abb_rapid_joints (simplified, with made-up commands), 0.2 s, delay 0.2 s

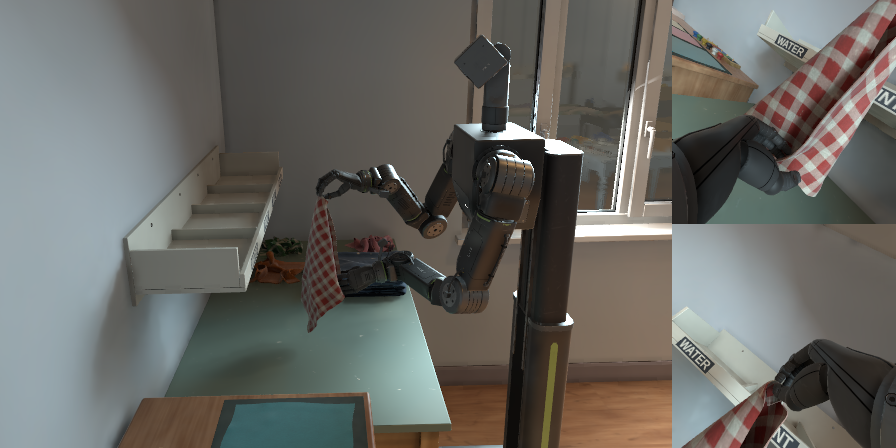R joints 12 27 -25 141 -4 -50 31, 494 -88 434, 77 28 -57, 54 19 82, 0, tips 14 36 102, 17 49 104, 3 48 104, -10 45 102, -23 46 92. L joints 12 -2 -68 84 -67 -73 167, 465 -102 185, 82 -51 -26, -53 -85 0, 22, tips 13 -22 104, 17 -57 105, 4 -57 105, -10 -57 102, -23 -59 92. Torso joints 843. Base. Camera 453 1501 867, 0 -95 -31, -100 0 -2
T_ROB_R: MoveAbsJ [12.0,26.6,-24.8,140.5,-3.6,-50.1,31.3], v10, fine, tool0;
T_ROB_R: g_MoveTo 0.0;
T_ROB_R: Set_thumb [13.8,36.0,102.2];
T_ROB_R: Set_index [17.3,48.7,104.2];
T_ROB_R: Set_middle [3.5,48.0,104.1];
T_ROB_R: Set_ring [-10.2,44.9,101.7];
T_ROB_R: Set_little [-23.5,46.2,91.9];
T_ROB_L: MoveAbsJ [12.5,-1.5,-67.6,83.9,-66.7,-73.4,167.2], v10, fine, tool0;
T_ROB_L: g_MoveTo 22.3;
T_ROB_L: Set_thumb [12.8,-22.0,104.5];
T_ROB_L: Set_index [17.5,-56.7,105.3];
T_ROB_L: Set_middle [3.6,-57.0,105.1];
T_ROB_L: Set_ring [-10.3,-56.7,102.0];
T_ROB_L: Set_little [-23.2,-59.1,92.0];
Set_torso [843.5];
Set_base [0.0,0.0,0.0];

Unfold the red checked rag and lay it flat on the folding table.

T_ROB_R: Set_thumb [13.8,41.3,99.9];
T_ROB_R: Set_index [17.1,44.9,102.7];
T_ROB_R: Set_middle [3.6,46.5,103.5];
T_ROB_R: Set_ring [-10.2,44.9,101.8];
T_ROB_R: Set_little [-23.4,46.2,91.9];
T_ROB_L: MoveAbsJ [12.4,-1.5,-67.6,82.7,-67.0,-73.0,168.5], v30, fine, tool0;
T_ROB_L: g_MoveTo 22.5;
T_ROB_L: Set_thumb [13.0,-22.2,104.5];
T_ROB_L: Set_index [17.5,-57.1,105.3];
T_ROB_L: Set_middle [3.6,-57.1,105.1];
T_ROB_L: Set_ring [-10.2,-56.7,102.0];
T_ROB_L: Set_little [-23.1,-58.4,91.2];
